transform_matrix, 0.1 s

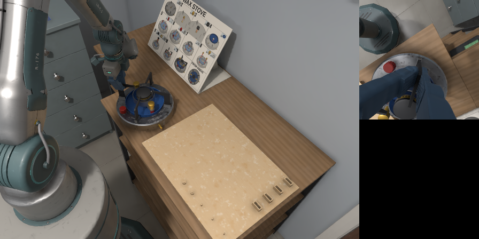R 444 265 115, 0 1 -100, 84 54 0, 4. Camera 70 -460 893, 43 45 -78, 72 -69 -1
matrix: -0.542 0.840 0.002 0.444 0.840 0.542 0.005 0.265 0.003 0.005 -1.000 0.115; gripper: 0.004

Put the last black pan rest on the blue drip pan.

matrix: -0.542 0.840 0.004 0.444 0.840 0.542 0.006 0.266 0.003 0.006 -1.000 0.112; gripper: 0.000
